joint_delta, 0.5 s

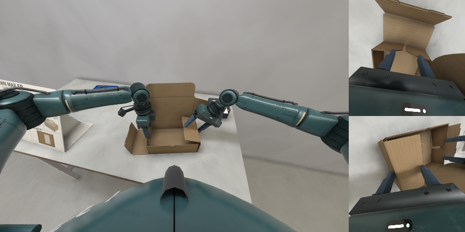R joints 71 44 -83 97 100 -60 42, 466 -92 97, -2 56 -83, -4 83 56, 71. L joints 83 33 -96 96 84 -81 -25, 462 126 83, -2 0 -100, 100 2 -2, 59. Torso joints 399. Base. Head 0 45. Camera 109 -1 530, 71 0 -70, 0 -100 0

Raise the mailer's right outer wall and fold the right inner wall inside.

R585419399540289413705479 L487496493488499508491501 B500500500
